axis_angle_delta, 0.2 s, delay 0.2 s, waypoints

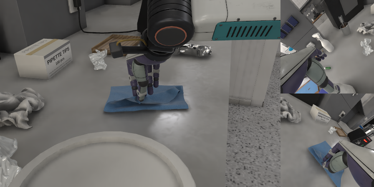R 483 -563 54, 2 -4 -100, 61 -79 4, 0, tips 15 39 123, 22 52 120, 3 50 124, -13 48 120, -28 52 107. L 566 -94 227, 0 0 -100, -100 0 0, 93, tips 15 10 122, 21 -103 119, 4 -105 123, -13 -106 119, -28 -102 98. Camera 320 -94 326, 28 -83 -48, -95 -31 -2

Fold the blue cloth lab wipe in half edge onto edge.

right position: 2.7 -3.2 2.4; rotation: 0.01 -0.04 1.00 8.6; gripper: 0.1; thumb: 0.3 2.3 -1.0; index: -0.1 -1.1 -0.4; middle: 0.1 -0.8 -0.4; ring: 0.0 0.0 0.0; little: 0.0 -0.2 -0.1
left position: 0.1 0.0 0.0
